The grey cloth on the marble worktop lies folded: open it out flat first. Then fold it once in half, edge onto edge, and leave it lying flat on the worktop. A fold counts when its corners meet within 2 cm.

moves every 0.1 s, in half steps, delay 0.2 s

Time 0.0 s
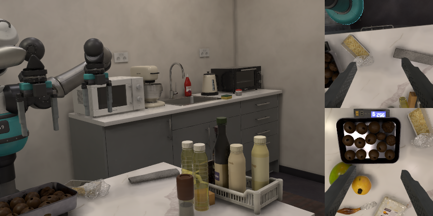C509 R408554494501600499579500561080e343510477 L437552561500600500579500561080e430507627

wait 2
L495502497496498503500
L488504490493492509500
L481506483490488514500e498500502
L472506474487484520500e497500505
L464506467484478525500e497504507
L459502460479472532500e498510510
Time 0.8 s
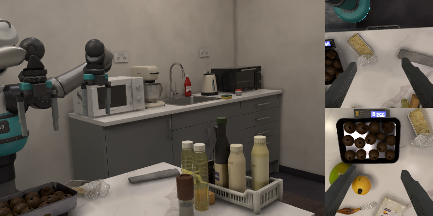C509 R408554494501600499579500561080e343510477 L434553558493600493574510566080e430508627

L456496452476466538500e498514512
L453488443475460546500e500516510
L456476436476454552500e501518508
L463464431475448561500e500522512
L472452425476442568500e500524514
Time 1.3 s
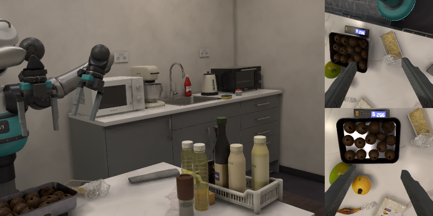C509 R408554494501600499579500561080e343510477 L422552545465588466540546579080e430511630

L490440423479438576500e502524512
L510430423481434584500e502526510
L537428427484430592500e500528512
L564432433487428599500
L592444443492428604500
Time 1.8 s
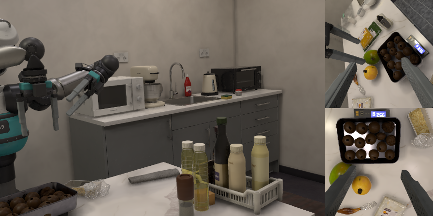C509 R408554494501600499579500561080e343510477 L421536524451543425453559565080e430518633

L619464455495428612500e503528506
L637492469496428618500e505534505
L647526485499428622500e505532503
L648564503503428623500e504530501
L639600519507430622500
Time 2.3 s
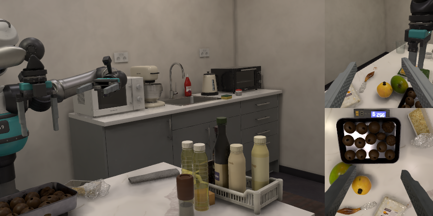C509 R408554494501600499579500561080e343510477 L452527513493502400404474506080e431525635

L618632532509430622500
L597650548510428618500
L578630561508430606500
L570598572504430592500e504514499
L556576576504430580500e504516497
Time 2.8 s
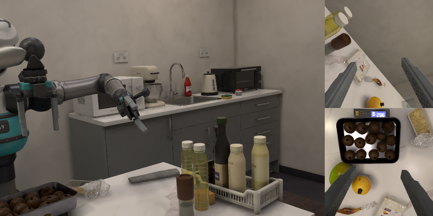C509 R408554494501600499579500561080e343510477 L484560523544530415496407464080e432531634

L538564575504434574500e504512497
L518562576505436572500e504506497
L504558578507440568500e504504497
L492554580508442562500e502504500
L484550579509446557500e500504502
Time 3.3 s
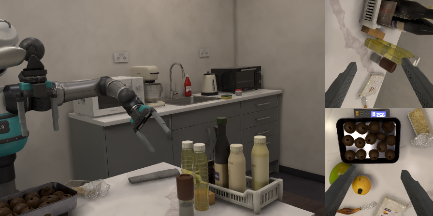C509 R408554494501600499579500561080e343510477 L494580544550569448576436489080e432534634

L477540574508450553500e501504504
L470532565507456547500e498504502
L466524556508462541500
L467518548508468537500
L469512537507474531500
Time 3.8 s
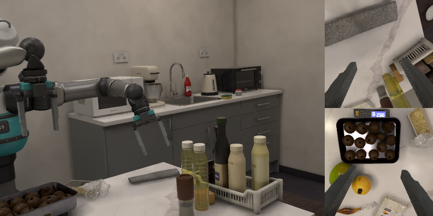C509 R408554494501600499579500561080e343510477 L487591564527592471594481528080e432535635

L474508528506478525500
L479504521505484519500
L484502515504490514500
L491500507503494508500
L496500503
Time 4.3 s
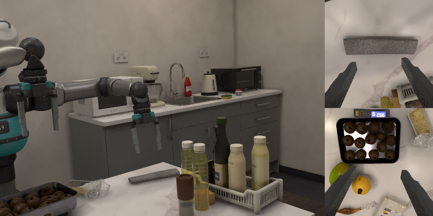C509 R408554494501600499579500561080e343510477 L479593572509597479588502547080e431534635

hold
hold
hold
L502500500498494502500
L502500502496486503492
L504502501497478505500
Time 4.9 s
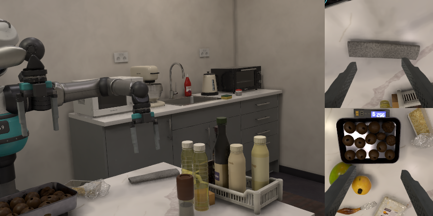C509 R408554494501600499579500561080e343510477 L478593573507598480586504550080e432534635

L505504503495470507486
L505504503493466507500
L505506503493464507494e497506507
L504508501493464509500
L504508501493464509495
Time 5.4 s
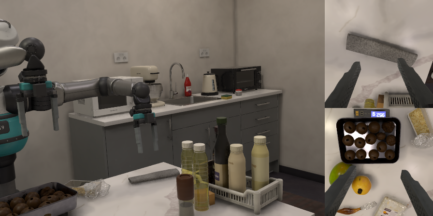C509 R408554494501600499579500561080e343510477 L480594574507597477568512572060e431535636

L503512504493462509500
L502514502491462507494
L504514499491464507500
L504514499493464509494
L502518500493464509500
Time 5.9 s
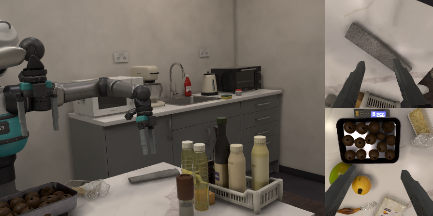C509 R408554494501600499579500561080e343510477 L481597574508596473538522590049e430535637

L502520500493464507494
L502520498493464507500
L502520498491464509494
L502522498491464509500
L504524497493464509497
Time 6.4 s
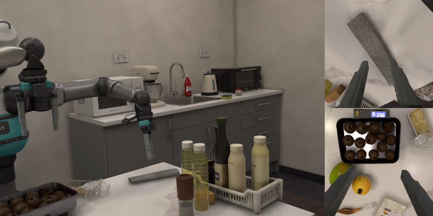C509 R408554494501600499579500561080e343510477 L481603573510595470503530595031e429534638

L501528496493464507500
L501534496491466507500
L501538496489472508500
L501542494491478505500
L501540494494488503500
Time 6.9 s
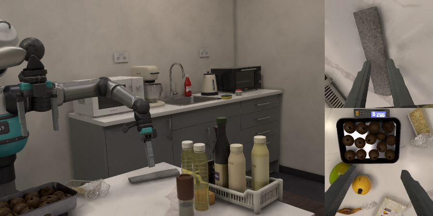C509 R408554494501600499579500561080e343510477 L482611573514593466470536588028e430535637

L499534496
L500524498
L500524500
L500526498
hold
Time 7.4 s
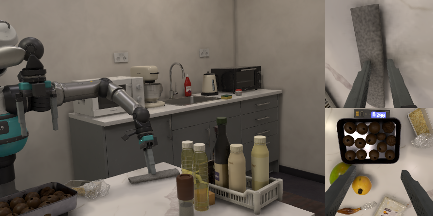C509 R407554494501600499579500561080e343510477 L482616572515592465465538586027e431536636

hold
L501512496500502502491
L501502496500502500482
L503500491
L503498491
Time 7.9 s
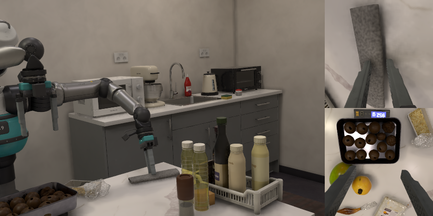C509 R408554494501600499579500561080e343510477 L483617572514593466465537586017e431536636

L500498498500500500500
L500498500500500500495
hold
hold
hold
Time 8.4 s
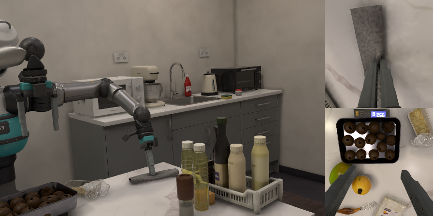C509 R408554494501600499579500561080e343510477 L483616571514593465466538586004e431536635

L500498500
L501490496509500503500
L505480491517500507500
L506474489524498508500
L507474491523498506500
L503484495515500504500
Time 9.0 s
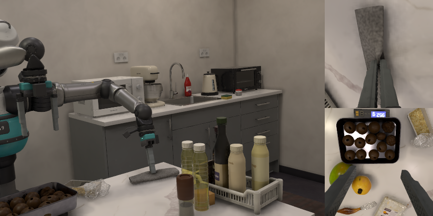C509 R408554494501600499579500561080e343510477 L483613569510596475464527589004e434538631

hold
hold
L500500500
L503498495504500501500
L507490483513500506500
L511488470522500509500
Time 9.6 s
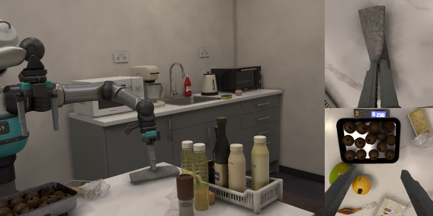C509 R408554494501600499579500561080e343510477 L484610569508598482464520591004e437539628

L516498459528500510500
L517510455530500510500
L517522455528498508500
L514530461523500506500
L510528472515500504500
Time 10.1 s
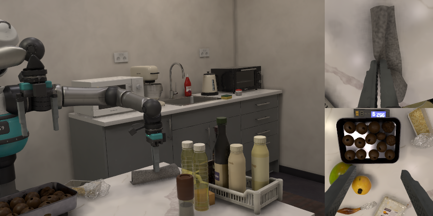C509 R408554494501600499579500561080e343510477 L488610559498600503463496593004e446545604

L506520485506500501540
L501510494
L502504498500500500500
hold
L500500500
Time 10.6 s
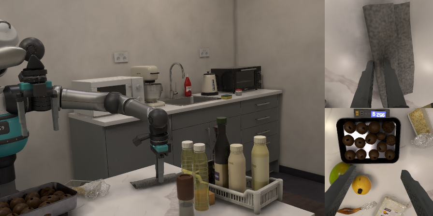C509 R408554494501600499579500561080e343510477 L490615554495599513463487592025e447548594

hold
L500492500
L500474500493500497500
L501460504485500494487
L496460515476500492500
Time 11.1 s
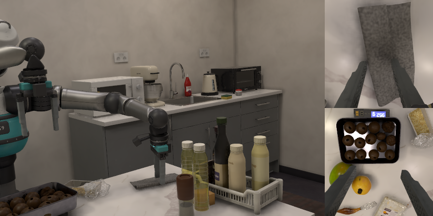C509 R408554494501600499579500561080e343510477 L490614553495599512463487592044e447547596

L492468524470500490478
L487482534472500490500
L485490535479500493500
hold
L499500504
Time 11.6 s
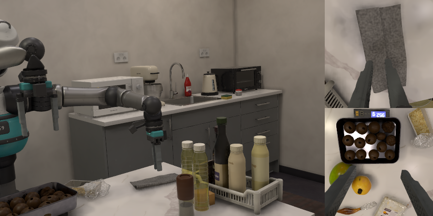C509 R408554494501600499579500561080e343510477 L488606560505599490463511592020e442542618

L500502498498500500500
L500500500
L500500502500500500500
L498502502502500500493
L495510509504496501500
